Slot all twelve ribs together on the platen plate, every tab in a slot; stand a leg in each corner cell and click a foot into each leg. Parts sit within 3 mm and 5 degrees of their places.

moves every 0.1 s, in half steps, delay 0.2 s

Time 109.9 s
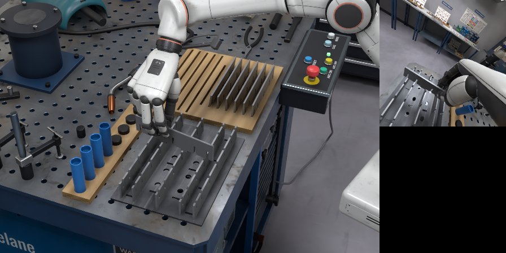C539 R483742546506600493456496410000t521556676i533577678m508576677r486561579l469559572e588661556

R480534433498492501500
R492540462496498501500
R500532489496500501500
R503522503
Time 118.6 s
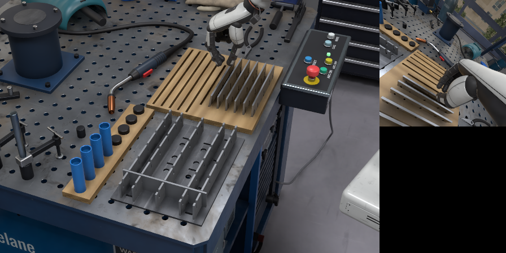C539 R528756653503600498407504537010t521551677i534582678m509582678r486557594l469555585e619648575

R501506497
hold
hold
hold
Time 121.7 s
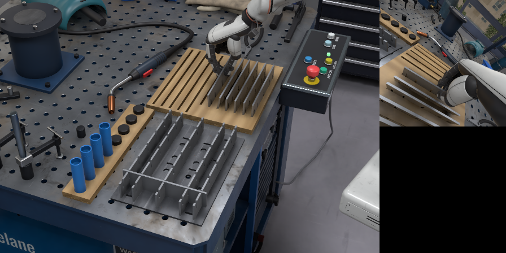C539 R527764653502600499407502537000t521556676i534576678m509577677r486557588l470557579e617650577

R504464499502500510500
R504474499501500508500r499501496l500501497
R502482499
Rr499501497l500501497
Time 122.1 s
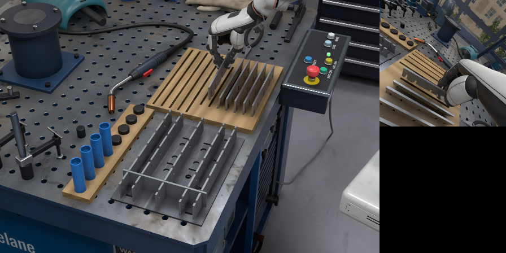C539 R527757653495600502407495537000t521556676i534576678m509576677r486558584l470558576e620647574

hold
Rr500502498l500501498
hold
R504492499
R504476499r500502499
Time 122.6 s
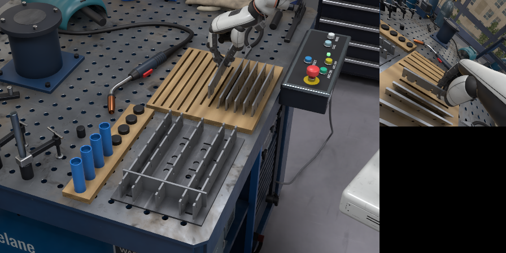C539 R527757653495600502407494537000t521556676i534576678m509576677r486559580l469559573e621647573

R500456496
R493438483
R489432468500496500500
R484446453498486501500
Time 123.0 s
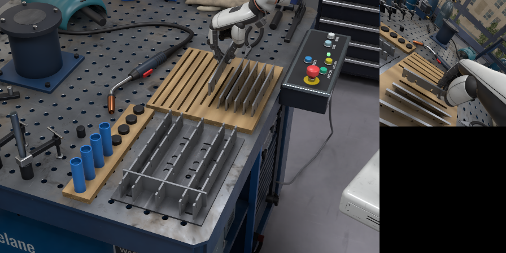C539 R527751652494600502407494537000t521556676i534576678m509576677r486561579l469560572e623644570

R480468443497474499500
R479488448497466499500
R483492457496464500500
R485494463496464500500
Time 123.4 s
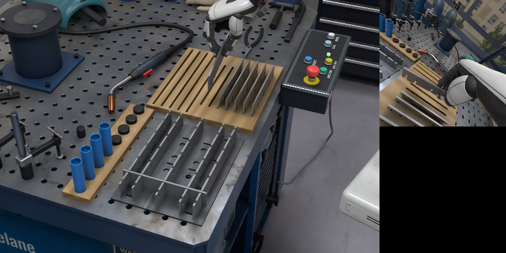C539 R523742642495600502403495524000t521556676i534576678m509576677r486561579l469560572e624643567

R485496463496464500500
R485498461496464500500
R485498461496464500500
R486498460494462500500
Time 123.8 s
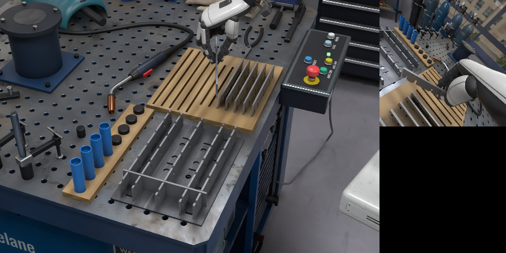C539 R519741633496600499400496498000t521556676i534576678m509576677r486561579l469560572e621645569

R487496462494462500500
R485498463496464500500
R485498461496464500500
R485498461496464500500
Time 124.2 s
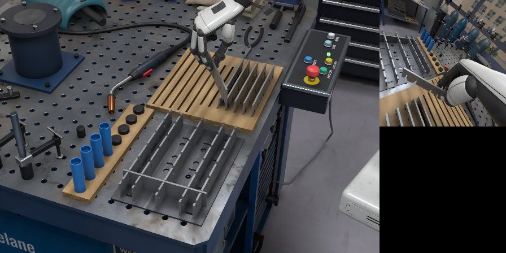C539 R516741625497600496405496470000t521556676i534576678m509576677r486561579l469560572e616648572

R487496462495464498500
R486496460495464498500
R485498461496464500500
R485498461496464500500
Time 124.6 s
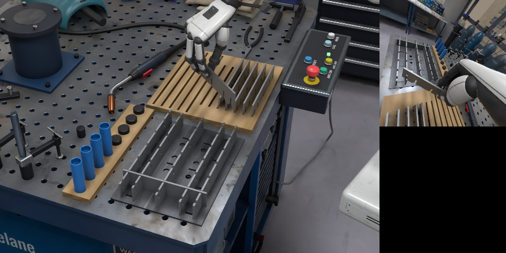C539 R512741616499600495416497445000t521556676i534576678m509576677r486561579l469560572e610652575

R485496463497464497500
R485498461497464497500
R484498459495464498500
R486500458495464498500
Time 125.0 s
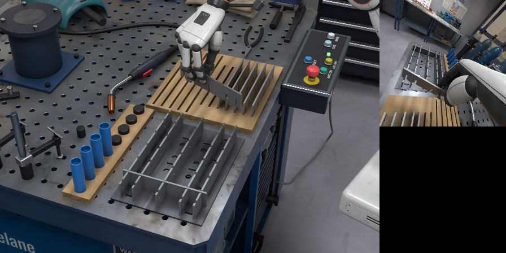C539 R509741608502600494434497425000t521556676i534576678m509576677r486561579l469560572e602658577

R485506456497466497500
R483522451497472499500
R483534451497482499500
R489536468
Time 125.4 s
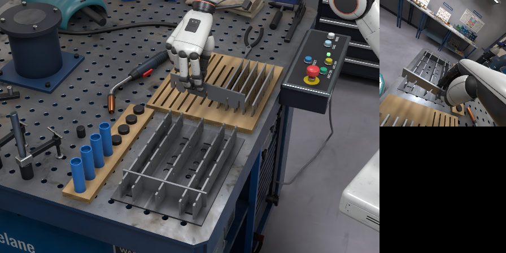C539 R505743599504600493456496410000t521556676i534576678m509577677r486561579l469560572e595664577

R497532488
R504522499
R504512500
R503504501500500500500
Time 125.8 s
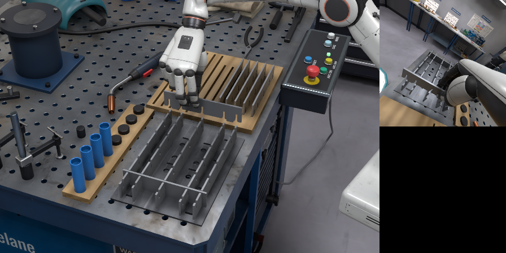C539 R503751593506600492461495408000t521556676i534576678m509576677r486561579l469560572e592666576

R503502501t504530487i495484493
hold
hold
hold
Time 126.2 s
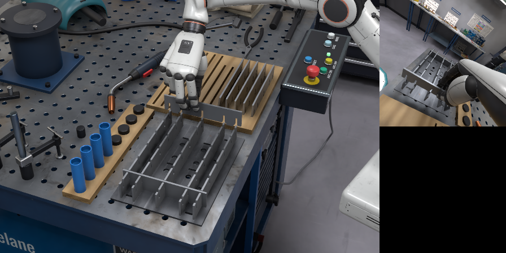C539 R503753593506600493461495408000t521556676i534576678m509576677r486561579l469560572e592666576

hold
hold
R504494500
hold
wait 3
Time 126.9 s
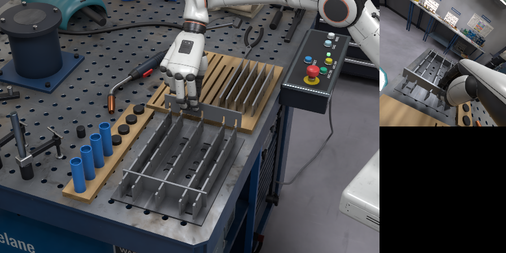C539 R503753593505600493461495408000t521556676i533576678m509576677r486561579l469560572e592666576

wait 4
R502496499500498500500
R500496500
R500496500502498499500
R500498500502498499500
R502504499500498500500
R503510501
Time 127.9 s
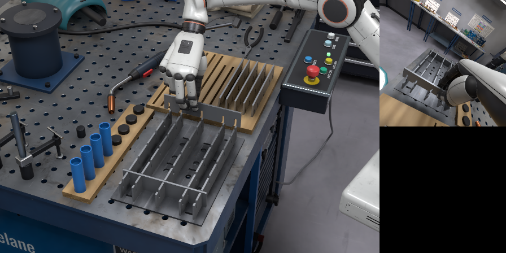C539 R502753593505600494462496407000t521556676i533576678m509576677r486561579l469560572e591667576

R504514500
R504512500
R503514501
R503518501
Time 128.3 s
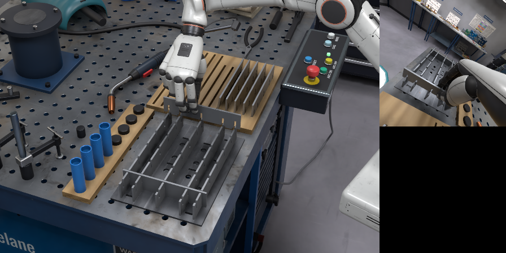C539 R503757593506600493463496407000t521556676i533576678m509576677r486561579l469560572e590668577

R503520501
R504518499
R504520500
R504520500
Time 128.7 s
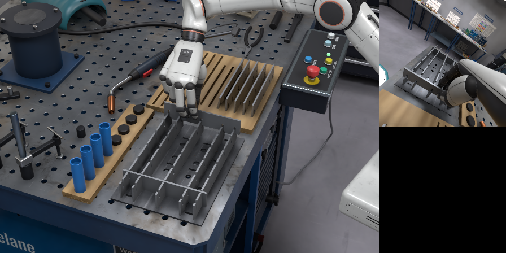C539 R502761593505600493463496407000t521556676i533576678m509576677r486561579l469560572e589669577

R503518501
R503514501
R504510500
R504506500
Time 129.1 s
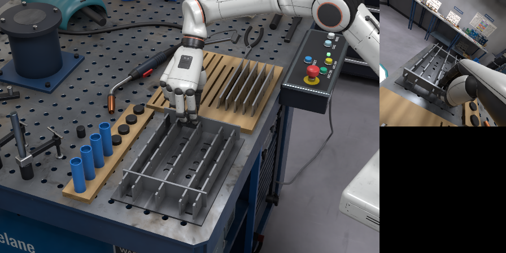C539 R502766593505600493463496407000t521556676i533576678m509576677r486561579l469560572e588671578

R503504501
R503504501
hold
hold
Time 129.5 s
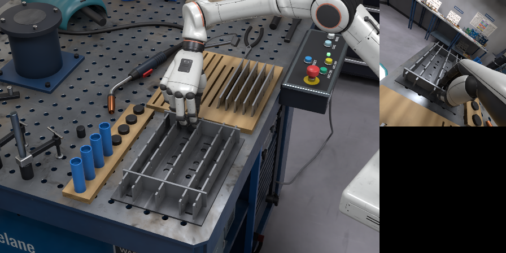C539 R502769593505600493463496407000t521556676i533576678m509576677r486561579l469560572e588672578

R504500500t502515495i499492497m499493497
Rt501500500i500499500m500499500
Rt500499500i500501500m500501500
Rt500499500i499502500m500502500
Rt500499499i499502499m500502499
Rt500498500i500502500m500502500
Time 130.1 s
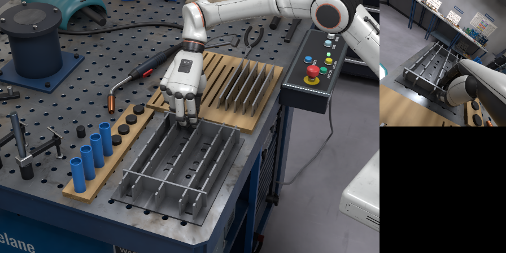C539 R502769593505600493463496407002t521554677i533578679m509578678r486561579l469560572e588671578

Rt500497500i500503500m500503500
Rt500498500m500502500
R502492499r500499502l500499502
R502482499r500498506l501498505
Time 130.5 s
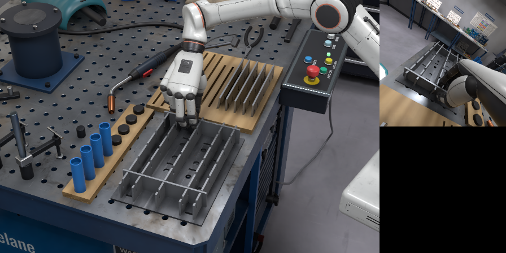C539 R503769594506600493463496407008t521552676i533581678m509581678r486561579l469560572e588672578

R502470499t500499500i501500499r500495507l501496506
R502456499i501500500r500498508l501498507
R508450510500506500500
R518446529502514499500r500500506l500500504
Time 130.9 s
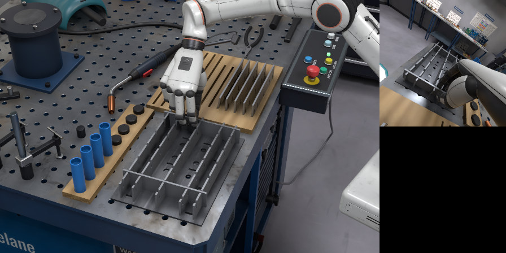C539 R503765593505600493463496407009t521551676i533582678m509582677r486557586l469556577e589670578

R527458541502524499500r500500503
R528474543502530499500r500500503l500500502
R524488540502534499500r500500502l501500502
R524494540502536499500
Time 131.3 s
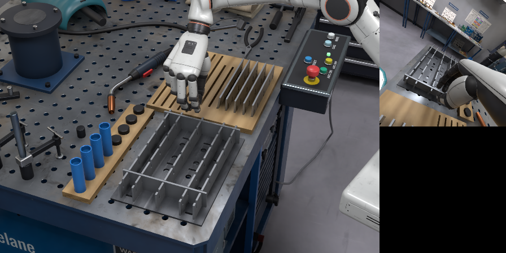C539 R506755600505600494451497413010t521551676i534582678m509582677r486557592l469556582e596663578

R525496537504536499500
R525498537504536499500
R524498538504536500500
R524498540504536500500
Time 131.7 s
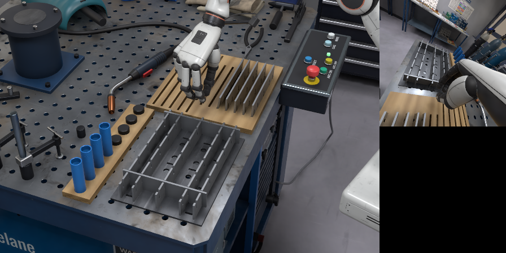C539 R511754608505600494429499429010t521551676i534582678m509582677r486557594l470556584e604657577

R524496538504534500500
R523498536504534500500
R524498538504534499500
R525498537504536499500
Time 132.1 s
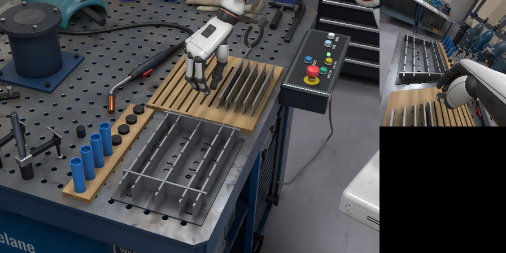C539 R515754617503600495413500451010t521551676i534582678m509582677r486557594l470556584e610652576

R524498538504536499500
R525498537506536500500
R523498536506534500500
R523496536504534499500
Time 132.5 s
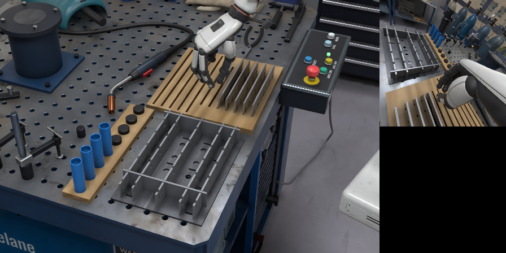C539 R520754626503600495403502477010t521551676i534582678m509582678r486557594l470556584e616648573

R524498538504534499500
R524498538506536498500
R523498536506536498500
R523496536504534499500
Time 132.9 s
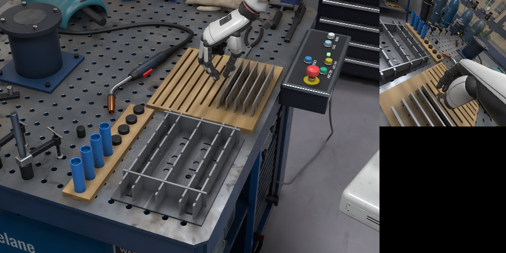C539 R525754634503600496400503504010t521551676i534582678m509582677r486557594l470556584e620646571

R527498541504532499500
R530500548506530498500
R526502545504522499500
R522508534504512499500
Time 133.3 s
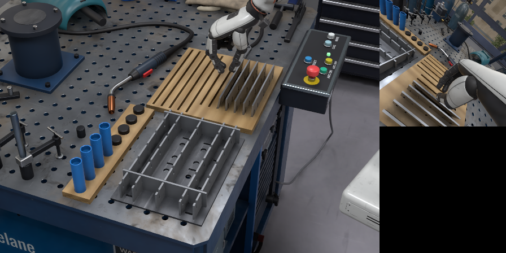C539 R530754643503600497405504529010t521551676i534582678m509582677r486557594l470556584e622645570

R514512520
R507512508
R503510501
R501508497
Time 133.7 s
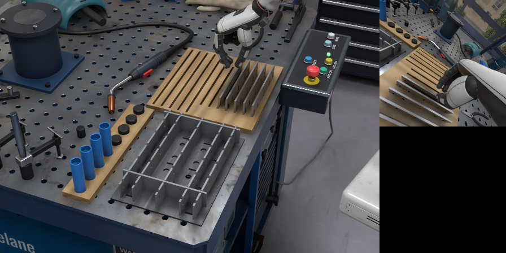C539 R534756650503600498407504537010t521551676i534582678m509582677r486557594l470556584e622645572

hold
hold
R502498499
hold
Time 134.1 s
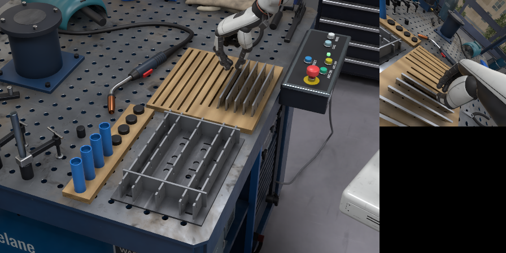C539 R534758650504600499407504537010t521551676i534582678m509582678r486557594l470556584e622646572

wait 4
R501498497
hold
hold
hold
R504514499
R504530499
R502538499
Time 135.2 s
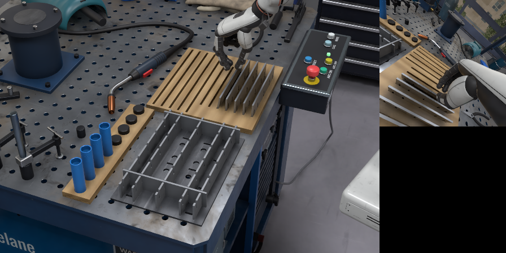C539 R534758650504600499407504537010t521551676i534582678m509582677r486557594l470556584e622646572

R500532500
R500524500t501500501
R499516498
hold
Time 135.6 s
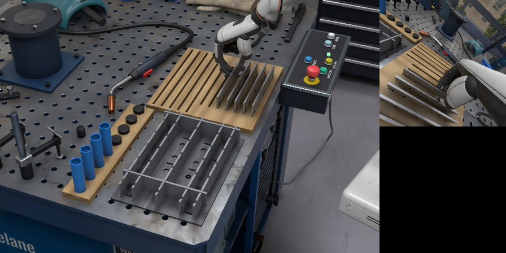C539 R534766650504600499407504537010t521551676i534582678m509582677r486557594l470556584e619648575

hold
hold
Rt500503500i500496500m500498501
Rt500506500i500494500m500496501
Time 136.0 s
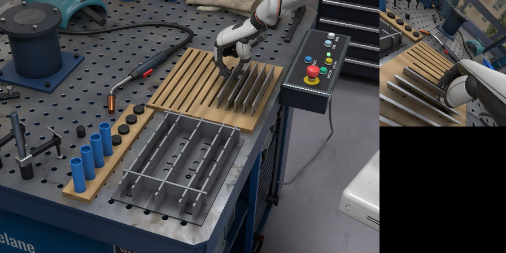C539 R533767650504600499407504537009t521551677i534582678m509582677r486557594l470556584e619648575

Ri500494500m500495500
Rt500506500i500494500m500494500
Rt500506497i499496498m500497498
Rt502518493i498491496m500493496r500500497l500500498
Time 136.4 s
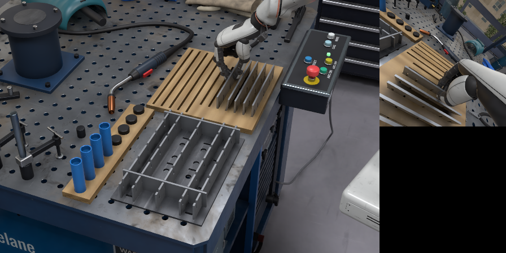C539 R533767650504600499407504537002t522554677i534578679m509578679r486557594l470556584e619648575

R502500499t503530488i496486494m499488493r500500496l501500496
Rt503532487i496484494m499487493r500500496
Rm499486493r500500496l501501496
R502496499i496484493r500500496l501501497
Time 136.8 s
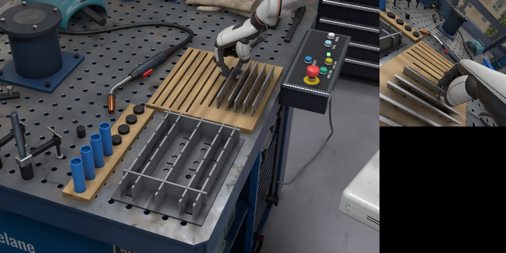C539 R533767650504600499407504537000t522557676i534577678m509577678r486557591l470556581e619648575

R502494499r499500496l501501497
R500488500m498486493r499501496l500501497
R500480500501500502500
R502468499502500506500r500501496l500501497
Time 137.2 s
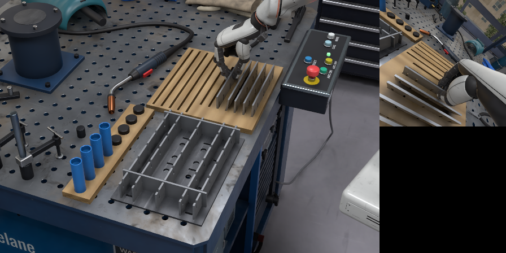C539 R533767650504600499407504537000t521557676i533577678m510577678r486557586l470557577e619648575

R504460499504500509500
R504462499503500512500t504530487r500501497l500501497
R504466499502500510500
R504474500502500506500r500502498
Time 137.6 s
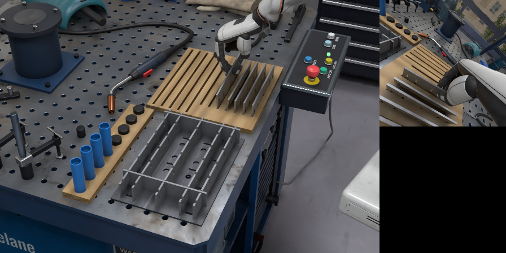C539 R533761650499600501407499537000t521557676i533577678m509577678r486558582l470558574e623645572

R504478499501500504500
hold
Rr499502499
R500496500498500501500
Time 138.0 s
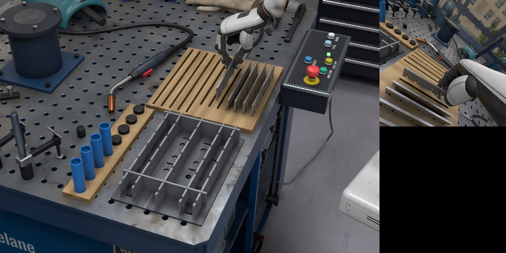C539 R533756650495600503407494537000t521557676i533577678m509577678r486560580l469559572e625644570

hold
R502492499
R504476499
R500456496
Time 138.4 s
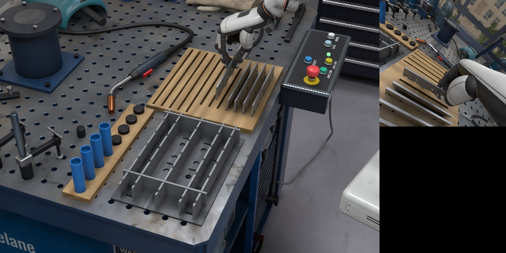C539 R533756650495600502407494537000t521557676i533577678m509577678r486561580l469559572e624644570

R493436481
R483430464498496501500
R471444438498488501500
R462470420497478499500
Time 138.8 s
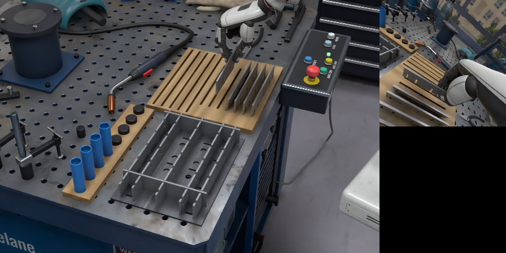C539 R532747648494600502407494537000t521557676i533577678m509577678r486561580l469559572e627641565

R462488420497468499500
R467494431497464499500
R471496436496462500500
R471496438496462500500
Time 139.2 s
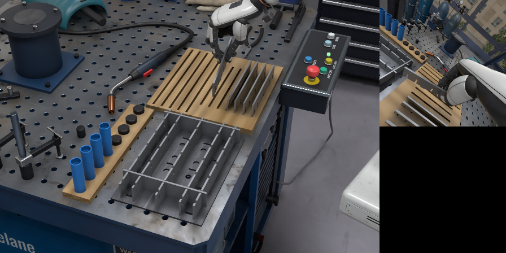C539 R524741632495600501402495519000t521557676i533577678m509577678r486561579l469559572e627640561

R471496438496462500500
R471496438496462500500
R471498436494462500500
R471496438494462500500
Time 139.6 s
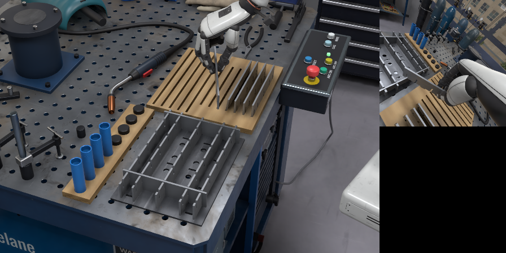C539 R518741618497600499400497491000t522557676i533577678m509577678r486561579l469559572e623642562

R471498438496462500500
R471496438496462500500
R471498438496462500500
R469496437496462500500
